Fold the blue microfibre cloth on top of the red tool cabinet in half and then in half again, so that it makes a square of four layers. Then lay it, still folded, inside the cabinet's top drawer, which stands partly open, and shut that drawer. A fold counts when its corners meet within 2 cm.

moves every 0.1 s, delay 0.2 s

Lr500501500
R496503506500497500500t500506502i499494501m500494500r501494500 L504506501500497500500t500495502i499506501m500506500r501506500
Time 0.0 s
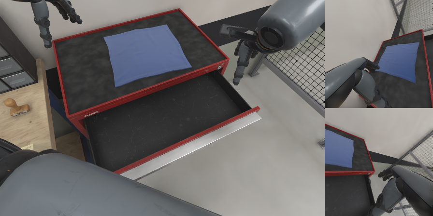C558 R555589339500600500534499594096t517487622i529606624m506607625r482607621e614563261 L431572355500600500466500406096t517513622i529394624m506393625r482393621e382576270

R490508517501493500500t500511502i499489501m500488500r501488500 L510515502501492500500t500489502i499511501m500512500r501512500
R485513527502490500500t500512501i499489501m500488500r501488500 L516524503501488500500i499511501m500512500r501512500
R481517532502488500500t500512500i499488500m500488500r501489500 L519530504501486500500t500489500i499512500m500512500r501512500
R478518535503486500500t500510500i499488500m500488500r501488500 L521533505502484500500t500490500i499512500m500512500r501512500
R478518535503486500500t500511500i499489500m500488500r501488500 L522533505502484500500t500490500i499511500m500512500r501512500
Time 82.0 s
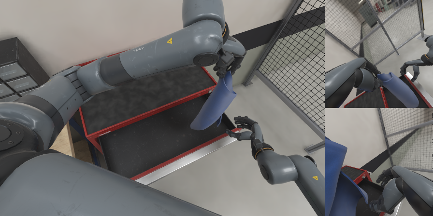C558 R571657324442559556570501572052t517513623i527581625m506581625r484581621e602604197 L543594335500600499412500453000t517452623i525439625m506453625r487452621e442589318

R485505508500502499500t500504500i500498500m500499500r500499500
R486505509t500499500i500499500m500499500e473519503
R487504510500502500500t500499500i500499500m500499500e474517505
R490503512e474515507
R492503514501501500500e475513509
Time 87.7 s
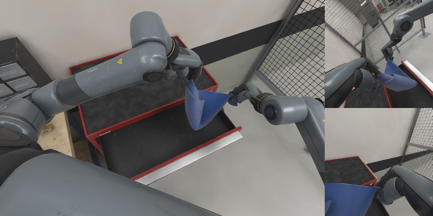C558 R566635345457586526542494591000t516538624i524550625m506549625r487548621e603606225 L517606337504600502412504452000t517452623i525439625m506453625r487452621e414595302

R501473507497490492500 L486525503502498496500
R500473506497491492500e507486520 L491524503502498495500
R498472505498491493500 L496523504503498493500
R496469504499492494500 L505520504504498490500
R495468503499492494500 L512518504505498489500
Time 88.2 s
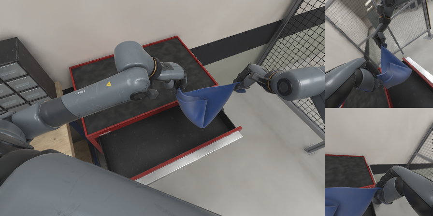C558 R567621349468594515525493597000t516538624i524550625m506549625r487548621e609597236 L510619339512599506415513450000t517452622i525439625m506453625r487452621e404599288

R494469503499492494500 L516517505505498489500
R495469503499493494500e501486518 L517517505504498488500
R495468504499493494500 L517517505505497488500
R494468504500492495500 L517518505505497488500
R494470502499493495500 L517517504505498489500
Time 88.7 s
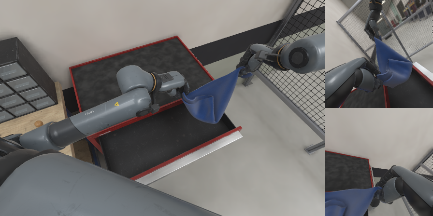C558 R565604350478597510509492599000t516538624i524550625m506549625r487548621e611589246 L517629342531594514421534448000t517452622i525439625m506453625r487452621e407607277

R495471502499494495500 L516515504505498489500
R496475502500494495500 L513513503504498491500i498521491
R497481502500495497500e498492511 L510511503503499493500
R498489501 L505507501
hold
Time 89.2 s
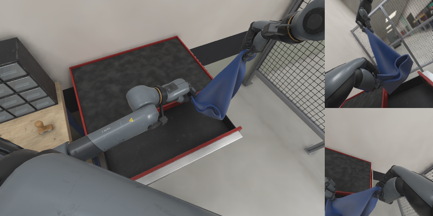C558 R562589352486599506496493600000t516538624i524550625m506549625r487548621e612580255 L526638345548584524432553449000t517452622i525439625m506453625r487452621e416616267

hold
R500498500500500500500 L499501500
hold
hold
hold
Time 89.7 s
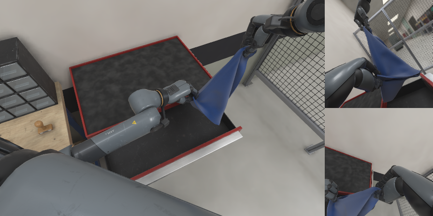C558 R561586352487599506494493600000t516538624i524550625m506549625r487548621e611579257 L527639346551582525435557450000t517452622i525438625m506453625r487452621e418617266

hold
hold
L500500500500500500500
hold
hold
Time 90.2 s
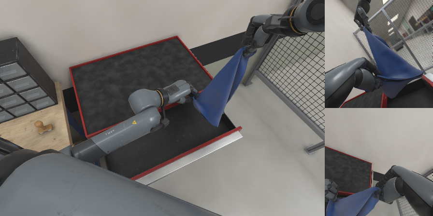C558 R561586352487599506494493600000t516538624i524550625m506549625r487548621e611579257 L528639346551582525435557450000t517452622i525438625m506453625r487452621e418617266

hold
Li498521491m500510494
Lt503482490i499513495m500501498r499493501
Lt500511501i500497499m500483501r499484501
Lt499531502i502484500m500469502r498473501
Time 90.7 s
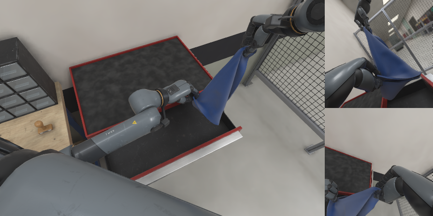C558 R561586352487599506494493600000t516538624i524550625m506549625r487548621e611579257 L528638346552582525435557450000t517452622i525438625m506453625r487452621e418617266

Lt500535502i502482500m500472500r498475499
Lt499529500i501484500
Lt500513499i501494499m500493498r499492499
Lt500504500i500499500
Li500501500
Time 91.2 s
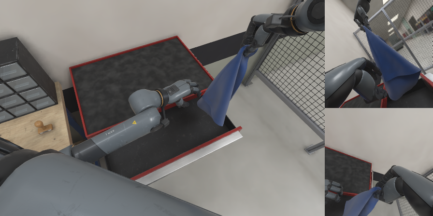C558 R562586352487599506494493600000t516538624i524550625m506549625r487548621e611579257 L528639346552582525435557450045t517483624i526421625m506423625r485423621e418617266

Lt500499500
Lt500499500
hold
hold
hold
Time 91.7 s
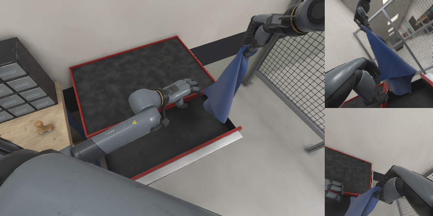C558 R562586352487599506494493600000t516538624i524550625m506549625r487548621e611579257 L528639346551582525435557450050t517487623i527420625m506420624r484420621e418617266

hold
hold
L499500499
L493501496
L486502493499499500500
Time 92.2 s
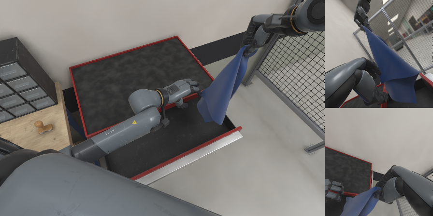C558 R561586352487599506494493600000t516538624i524550625m506549625r487548621e611579257 L528639346551582525435557450050t517486624i527420625m506420624r484420621e418617266

L485503494496496497500
L489504496492492494500
L493504497490489493500
L495504497490489493500
L495505498490489492500
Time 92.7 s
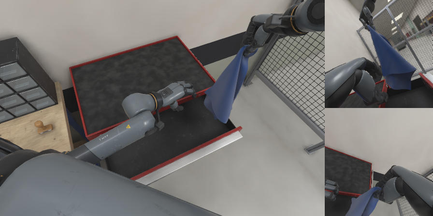C558 R562586352487599506494493600000t516538624i524550625m506549625r487548621e612579257 L522640343554581523441556442050t517486624i527420625m506420624r484420621e416617259

L495505498490488492500
L494505498489488492500
L495505498489489492500
L495505498490489492500e521502476
L495505498490488492500e518500478
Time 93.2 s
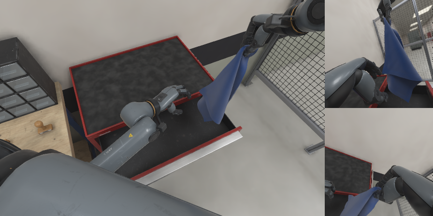C558 R561586352487599506494494600000t516538624i524550625m506549625r487548621e611579257 L519642342561577520463550421050t517486624i527420625m506420624r484420621e426621243

L495505498490488492500e516499481
L495505497490489493500e516499483
L495505497489489493500e516498484
L495504498489489492500e516497485
L495505498490489492500e516497485
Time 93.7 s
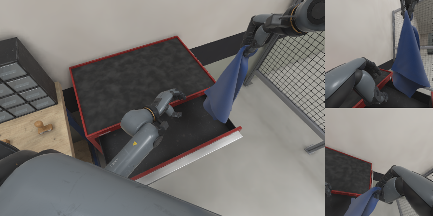C558 R561586352487599506494493600000t516538624i524550625m506549625r487548621e611579257 L517645341568571519489536408050t517486624i527420625m506420624r484420621e436621232

L496505498491489493500e515497487
L497503498494493495500
hold
hold
hold
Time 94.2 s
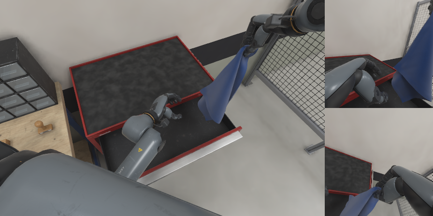C558 R561586352487599506494493600000t516538624i524550625m506549625r487548621e611579257 L514647340574564521510520403050t517486624i527420625m506420624r484420621e443620225

L500500500
hold
hold
hold
hold
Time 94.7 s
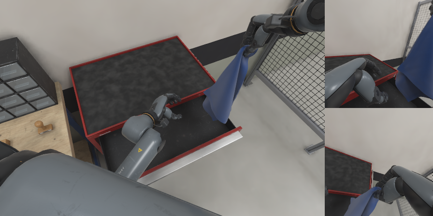C558 R561586352487599506494493600000t516538624i524550625m506549625r487548621e611579257 L514647340574564521510520403050t517486624i527420625m506420624r484420621e443620225

hold
hold
hold
hold
hold
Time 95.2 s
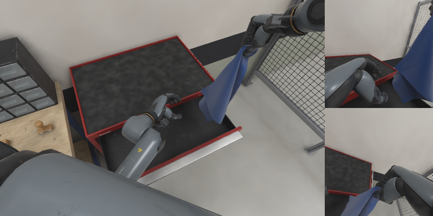C558 R561586352487599506494493600000t516538624i524550625m506549625r487548621e611579257 L515647340574564521510520403050t517486624i527420625m506420624r484420621e443620225

hold
hold
hold
hold
hold
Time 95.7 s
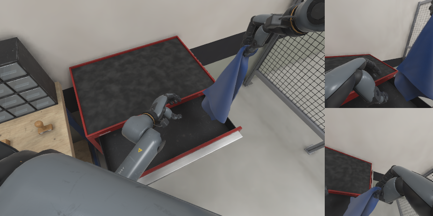C558 R561586352487599506494493600000t516538624i524550625m506549625r487548621e611579257 L514647340574564521510520403050t517486624i527420625m506420624r484420621e443620225

hold
hold
hold
hold
hold
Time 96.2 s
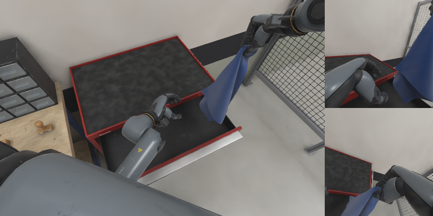C558 R561586352487599506494493600000t516538624i524550625m506549625r487548621e611579257 L514647340574564521510520403050t517486624i527420625m506420624r484420621e443620225

hold
hold
hold
hold
hold
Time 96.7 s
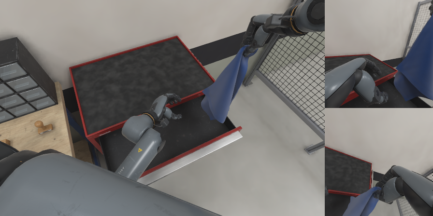C558 R561586352487599506494493600000t516538624i524550625m506549625r487548621e611579257 L514647340574564521510520403050t517486624i527420625m506420624r484420621e443620225

hold
hold
hold
hold
hold
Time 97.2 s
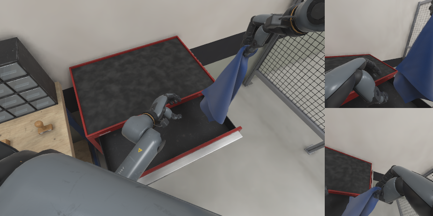C558 R561586352487599506494493600000t516538624i524550625m506549625r487548621e611579257 L514647340574564521510520403050t517486624i527420625m506420624r484420621e443620225

hold
hold
hold
hold
hold
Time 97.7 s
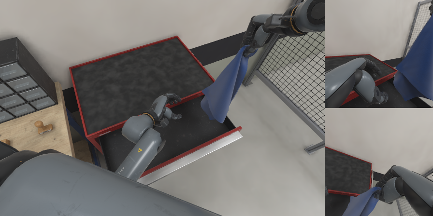C558 R561586352487599506494493600000t516538624i524550625m506549625r487548621e611579257 L514647340574564521510520403050t517486624i527420625m506420624r484420621e443620225

hold
hold
hold
hold
hold
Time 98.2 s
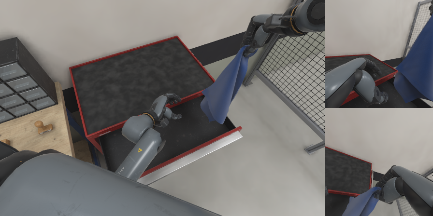C558 R561586352487599506494493600000t516538624i524550625m506549625r487548621e611579257 L514647340574564521510520403050t517486624i527420625m506420624r484420621e443620225

hold
hold
hold
hold
L504497509498507501500t500498500i500502500m500502500r500502500e476507528
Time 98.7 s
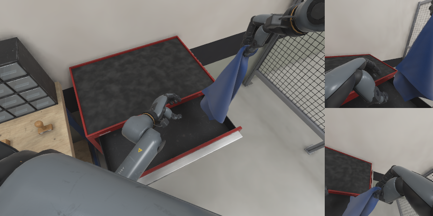C558 R561586352487599506494493600000t516538624i524550625m506549625r487548621e611579257 L514647340574564521510520403050t517486624i527420625m506420624r484420621e443620225

L507494519497514502500t500495500i500505500m500504500r500505500e456510557
L507493525497516502500m500504500e454504569
L507494526497517502500t500496500i500504500m500504500r500504500e460495570
L508493525497517502500t500492499i500504500m500502500e465487571
L509492523497517503500t500499500i500502500e470480570
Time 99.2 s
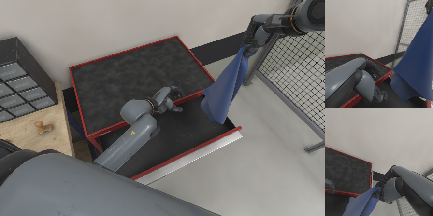C558 R562586352487599506494493600000t516538624i524550625m506549625r487548621e611579257 L518645347575567504491516402042t517482624i526424625m506424624r485424621e429622244

L509492523497517503500t500494499i500504499m500502500
L509493523497517502500t500502500i500499500m500501500
L509494524497517502500
L510495523497516503500
L513496520497516503500
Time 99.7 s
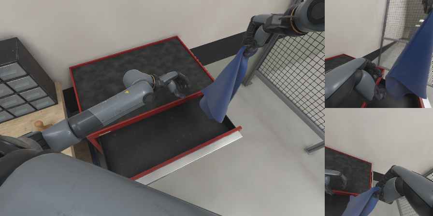C558 R561586352487599506494493600000t516538624i524550625m506549625r487548621e611579257 L523641359568569477459510409035t517478623i526427624m506426624r485425621e415611282

L517497516497516503500
L521497513497517502500
L522498512497516502500
L520499510498514502500
L516500508498512502500
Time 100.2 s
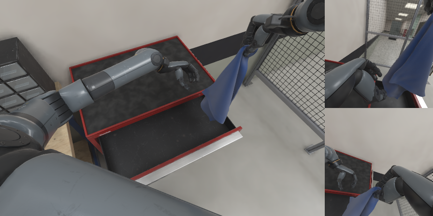C558 R561586352487599506494493600000t516538624i524550625m506549625r487548621e611579257 L531640367555570453433503426037t517480623i526426625m506426624r485425621e425599306

L509500504499507501500
hold
L499499500
hold
hold
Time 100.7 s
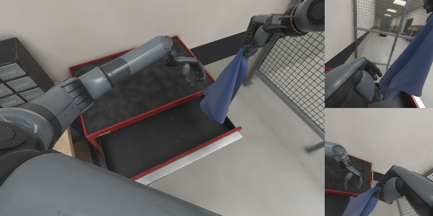C558 R561586352487599506494494600000t516538624i524550625m506549625r487548621e611579257 L537640370546569444423500436037t517480623i526426625m506426624r485425621e438595313

hold
R501500500
hold
hold
hold
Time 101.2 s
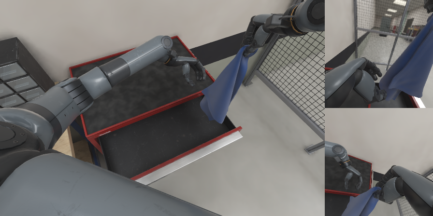C558 R561586352487599506494494600000t516538624i524550625m506549625r487548621e611579257 L537640370546569445423500436037t517480623i526426625m506426624r485425621e438595313

hold
hold
hold
hold
hold
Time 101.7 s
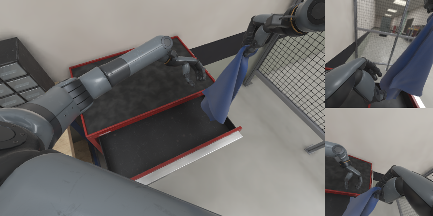C558 R562586352487599506494493600000t516538624i524550625m506549625r487548621e611579257 L537639370546569445423500436037t517480623i526426625m506426624r485425621e438595313

hold
hold
hold
hold
hold
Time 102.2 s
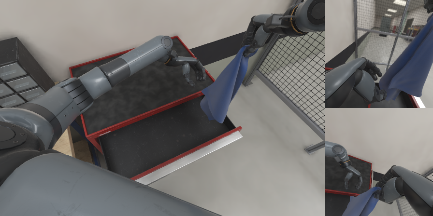C558 R562586352487599506494493600000t516538624i524550625m506549625r487548621e611579257 L537639370546569445423500436037t517480623i526426625m506426624r485425621e438595314

hold
hold
hold
hold
hold
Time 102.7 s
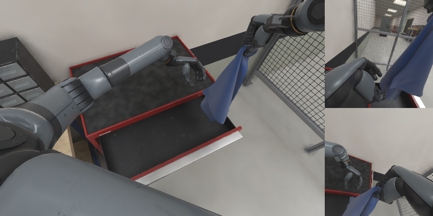C558 R562586352487599506494493600000t516538624i524550625m506549625r487548621e611579257 L537639370546569445423500436037t517480623i526426625m506426624r485425621e438595313

hold
hold
hold
hold
hold
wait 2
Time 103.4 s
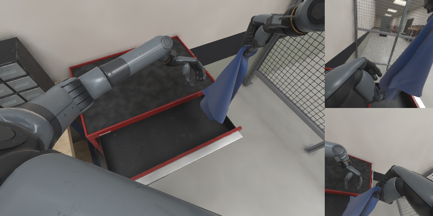C558 R562586352487599506494493600000t516538624i524550625m506549625r487548621e611579257 L537639370546569445423500436037t517480623i526426625m506426624r485425621e438595313

hold
hold
hold
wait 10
L503501495500501500500r500503500
L507502490500503500500t500494500i500504500m500501500
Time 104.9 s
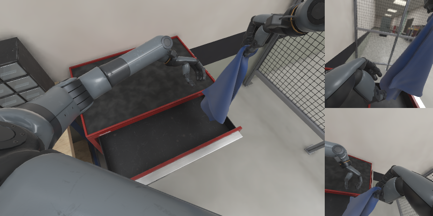C558 R562586352487599506494493600000t516538624i524550625m506549625r487548621e611579257 L537639370546569445423500436037t517480623i526426625m506426624r485425621e438595313

L509503488500504500500t500499500i500502500
L509502489500503500500t500495500i500503500m500502500
L508502488500502500500t501486497i499508498m500505499
L508502488500502500500t500499500i500501500m500500501
L508502488t500505501i500498501m500500501
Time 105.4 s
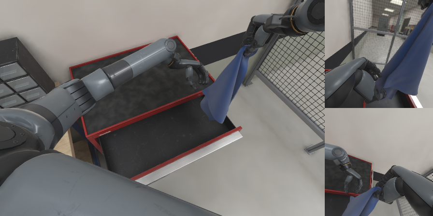C558 R562586352487599506494493600000t516538624i524550625m506549625r487548621e611579257 L540641366544570443420500439033t517477623i526428625m506427624r485428621e440596313

L508502488
L507502489i500498500
L506502490
L504501494
L501500498
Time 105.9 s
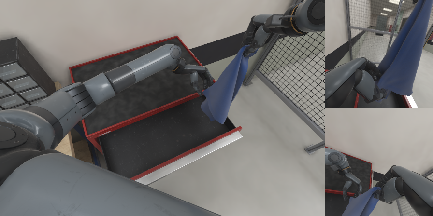C558 R562586352487599506494493600000t516538624i524550625m506549625r487548621e611579257 L544642359542570442419500441033t517478624i526429625m506428625r485428621e440598311

hold
hold
hold
hold
hold
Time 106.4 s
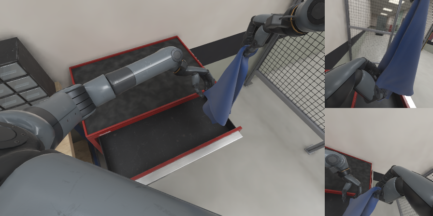C558 R562586352487599506494493600000t516538624i524550625m506549625r487548621e611579257 L545642358542570442419500441033t517478624i526429624m506428625r485428621e440599311

hold
L501501498t500497500i500501500m500502500r500503500
L501502496t500494500i500504500m500506500r501506500
L502502496
L502502496t500495500i500504500m500506500r501506500
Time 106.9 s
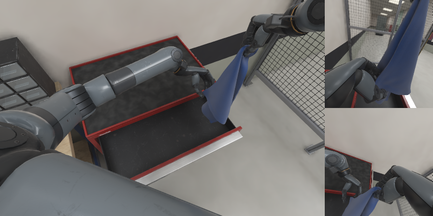C558 R562586352487599506494493600000t516538624i524550625m506549625r487548621e611579257 L545642358542570442419500441033t517478624i526429624m506429625r485429621e440599311

Lt500496500i500504500m500506500r501506500
Lt500496500i500504500m500506500r501506500
Lt500496500i500504500m500506500r501506499
Lt500495500i500504500m500506500r501506499
Lt500495500i500504500m500506500r501506500
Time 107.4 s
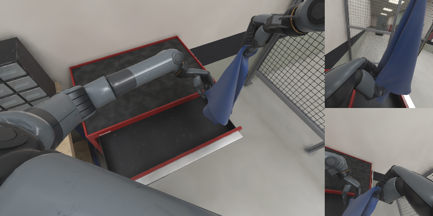C558 R562586352487599506494493600000t516538624i524550625m506549625r487548621e611579257 L546643356542570442419500441017t517470624i525435624m506438625r486439621e439599310

Lt499495500i500504500m500506499
Lt499495500i500504500m500506499r500505500
Lt500495500i500504500m500506500r501506500
Lt500494500i500505500m500505500
Lt500493499i500505500m500505499r500504500
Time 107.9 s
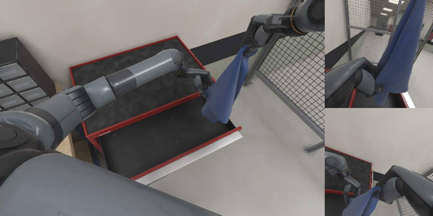C558 R562586352487599506494493600000t516538624i524550625m506549625r487548621e611579257 L546643356542570442419500441003t517463624i525441625m506447625r487447621e439599310

Lt500494499i500505500m500503499
Lt500496499i499506500
Li499506499
Lt501493498i500504499m500504498
Lt502479493i499509496m500508496
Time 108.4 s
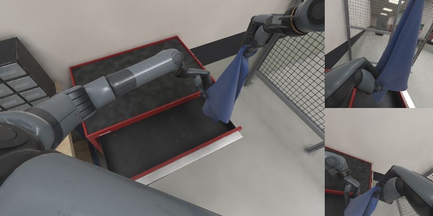C558 R562586352487599506494493600000t516538624i524550625m506549625r487548621e611579257 L546643356542570442419500441000t516463625i524446626m506448626r487452621e439599310

Lt504466486i499516492m500511494
Lt506458479i498522489m500514492
Lt506460479i498522489
hold
hold
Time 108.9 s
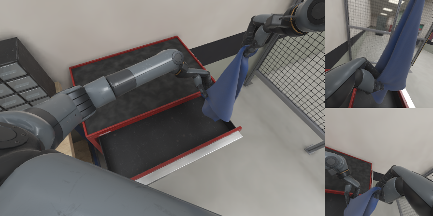C558 R562586352487599506494493600000t516538624i524550625m506549625r487548621e611579257 L546643356542570442419500441000t516461625i524446625m506448626r487452621e439599310

hold
hold
hold
hold
hold
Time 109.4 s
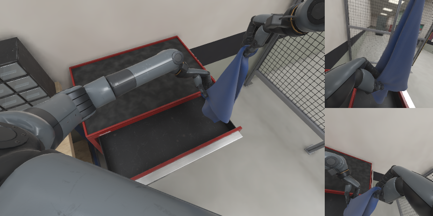C558 R562586352487599506494493600000t516538624i524550625m506549625r487548621e611579257 L546643356542570442419500441000t516460625i524446625m506448626r487452621e439599310

hold
hold
hold
hold
hold
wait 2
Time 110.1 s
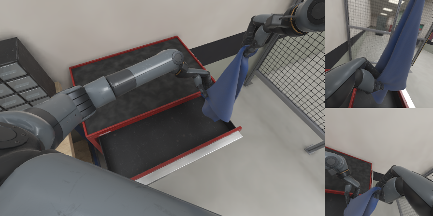C558 R562586352487599506494493600000t516538624i524550625m506549625r487548621e611579257 L546643356542570442419500441000t516460625i524446625m506448626r487452621e439599310

hold
hold
hold
R499499501 L493495499501498501500
R498497502500500499500 L485489498502496502500
R497496502501500499500 L479484497503495502500
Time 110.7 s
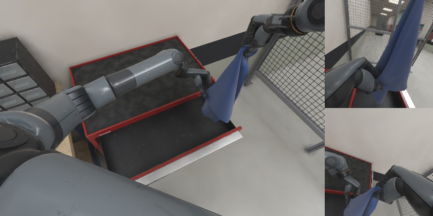C558 R561586352487599506494493600000t516539624i524550625m506549625r487548621e611579257 L546643356543570442420500441000t516460625i524446625m506448626r487452621e439599310

R496496502 L476480497503494502500
R495496503 L472478496503492502500e463490492
R496496504501501499500 L470476496504491503500
R496496504 L469476496504490503500
R496495504501500499500 L470475496504490503500
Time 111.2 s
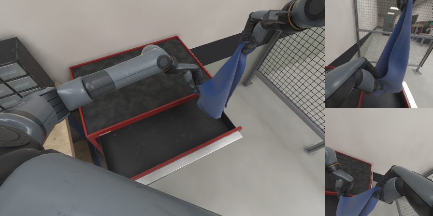C558 R560584354488599507494492600000t516539624i524550625m506549625r487548621e611578259 L533633355546575452428500431000t516460624i524446625m506448626r487452621e423597307

R495495505501500499500 L470475497504490504500
R495495506502500499500 L470474498504490504500
R494496507 L471474499504491504500
R493496508502501500500 L472473500503491505500
R492495509502501499500 L472472502503490506500
